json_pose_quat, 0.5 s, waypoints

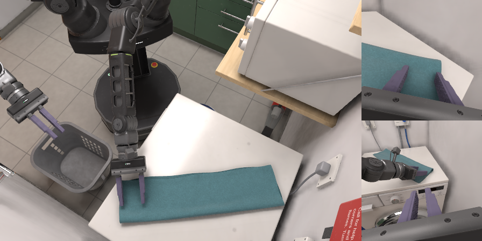R 591 -276 1013, 73 51 -47, 63 -76 16, 18. L 833 -100 873, 87 -14 -48, -16 -99 0, 60. Camera 1028 4 1810, -42 13 -90, 27 96 1
{"right": {"position": [0.591, -0.276, 1.013], "rotation": [0.111, -0.790, -0.329, -0.505], "gripper": 0.018}, "left": {"position": [0.833, -0.100, 0.873], "rotation": [0.041, 0.857, -0.069, 0.508], "gripper": 0.060}}

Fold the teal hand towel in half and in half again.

{"left": {"position": [0.832, -0.100, 0.867], "rotation": [0.041, 0.858, -0.069, 0.508]}}
